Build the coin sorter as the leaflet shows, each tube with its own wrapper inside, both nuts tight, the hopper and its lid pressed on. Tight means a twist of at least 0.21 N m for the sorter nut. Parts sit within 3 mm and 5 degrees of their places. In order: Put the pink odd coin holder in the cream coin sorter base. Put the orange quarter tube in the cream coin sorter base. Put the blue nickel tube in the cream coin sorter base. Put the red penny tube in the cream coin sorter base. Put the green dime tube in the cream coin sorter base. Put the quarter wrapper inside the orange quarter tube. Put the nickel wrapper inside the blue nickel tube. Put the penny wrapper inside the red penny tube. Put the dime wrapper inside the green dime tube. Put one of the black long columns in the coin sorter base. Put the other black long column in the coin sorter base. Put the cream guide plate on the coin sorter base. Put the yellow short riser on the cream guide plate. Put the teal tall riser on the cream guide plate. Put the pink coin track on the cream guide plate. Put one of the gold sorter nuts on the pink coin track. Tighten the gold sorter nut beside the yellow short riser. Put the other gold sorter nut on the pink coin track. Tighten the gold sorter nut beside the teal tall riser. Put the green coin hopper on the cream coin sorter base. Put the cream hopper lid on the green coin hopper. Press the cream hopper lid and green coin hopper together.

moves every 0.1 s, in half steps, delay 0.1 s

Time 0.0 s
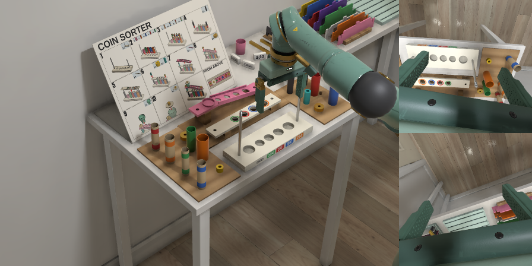C540 R689750740499600500415499447110e747719702 L548747581499600500415499447110e584693519

hold
B501503501
B503510503
R498498498 L498500498 B506520505
B508530508
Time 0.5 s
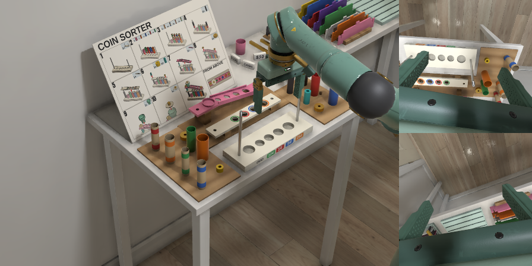C540 R686750739499600500415499447110e744719701 L545747580499600500415499447110e582693518

B511539510
B513548512
B515554514
B516558515
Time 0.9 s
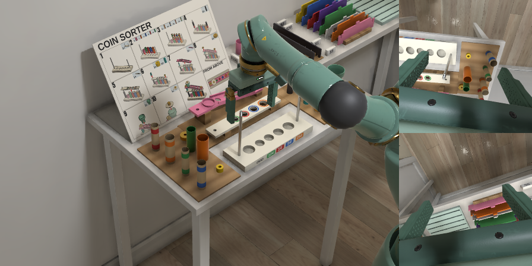C540 R662750733499600500417499444110e724719698 L526747569499600499417499444110e567693509

B517563516
B517564517
B517564517
B517562516
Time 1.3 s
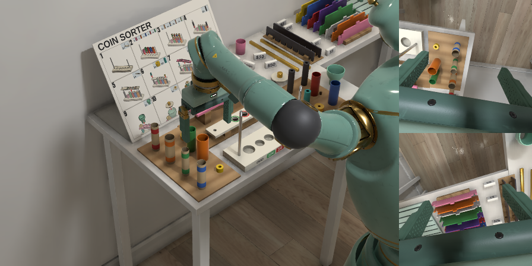C540 R626750723499600500420499440110e691719691 L499747553499600500420499440110e544693495

B516559515
B515553514
B513546512
B510538509
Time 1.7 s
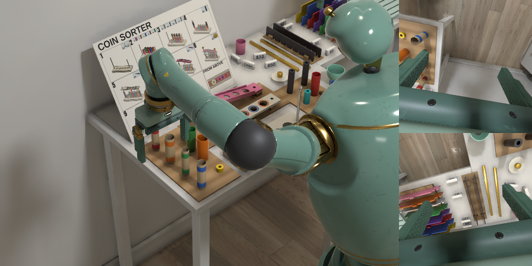C540 R595750713499600500423500437110e660719684 L476747537499600500423499436110e522693481

B508529507
B506519505
B503509503
hold
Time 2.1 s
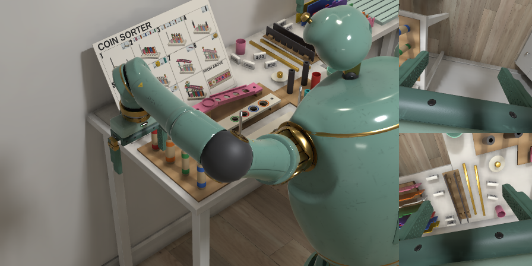C540 R581750707500600500424500435110e645719679 L465747529499600500424499435110e512693473

hold
hold
hold
R492506503502498502460
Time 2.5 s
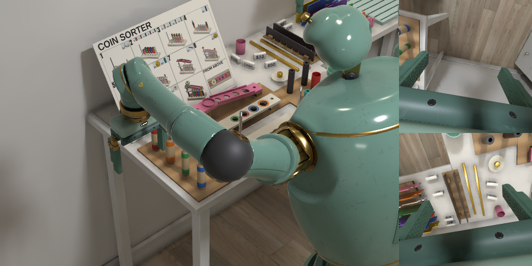C540 R582750708499600500424499435110e644719679 L466747529499600500424499435110e511693473

R483514508502496504460
R468526516505492507460
R454536521507488511486
R446542522509484511500
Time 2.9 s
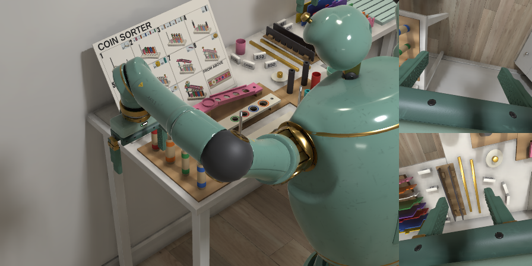C540 R576755710495600503427498432056e642721680 L466747529499600499424499435110e511693473

R444542522510484513500
R444542524510486513500
R442542525510486513500
R440544523510484515500
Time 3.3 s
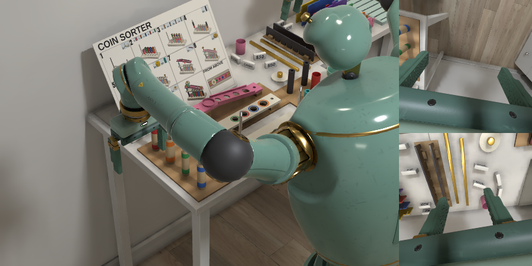C540 R564764716486599508435497424056e636728682 L466747529499600499424499435110e511693473

R440544523512484515500
R442542525512484513500
R442542525510484513500
R442544525510484515500
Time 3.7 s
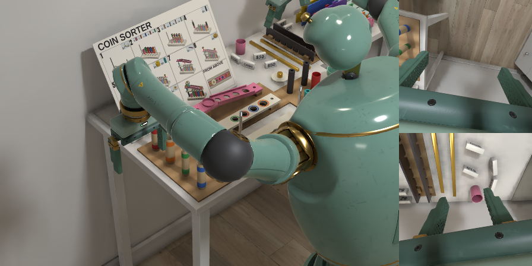C540 R551774721476596512445497416056e629735683 L466747529499600499424499435110e511693473

R442544525512484515500
R444542522512486513500
R448538520510486513500
R461528514507490509500
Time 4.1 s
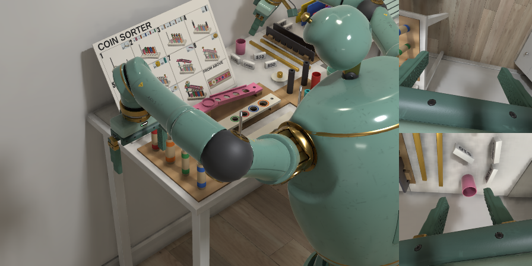C540 R539783726465592516455498411056e621742682 L466747529499600499424499435110e511693473

R477516511505494506500
R491506505
R496500500
R500500498502500502500
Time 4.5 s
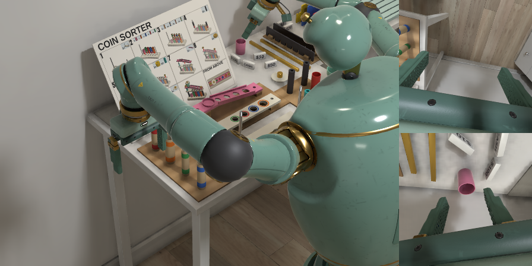C540 R534787728462591516459499409056e617745681 L466747529499600499424499435110e511693473

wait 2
R500498500
hold
R500500500
R498506500
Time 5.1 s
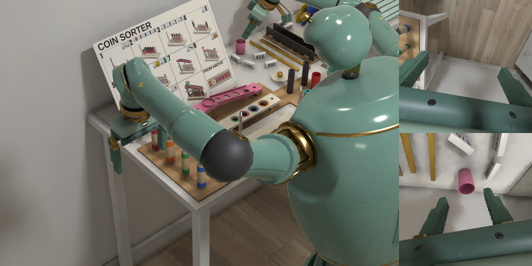C540 R534787728461590517459500409056e617746681 L466747529499600499424499435110e511693473

R492516503
R489526505
R485532506498500500500
R485534506
